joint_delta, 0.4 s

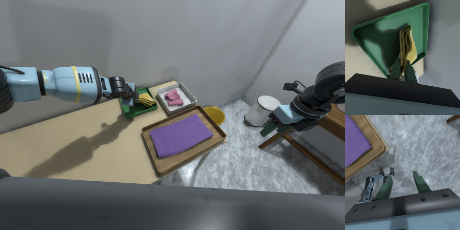R joints 129 72 -103 124 -86 88 40, 399 -340 202, 0 0 -100, 19 -98 0, 55. L joints 121 36 -125 87 -118 40 -21, 659 243 85, 56 -3 -83, 83 -4 56, 12. Torso joints 434. Base. Head 3 52. Camera 174 4 558, 62 3 -78, 5 -100 0

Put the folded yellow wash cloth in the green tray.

R502501501501501502500500 L465548523525456477460498 T499 B500500500
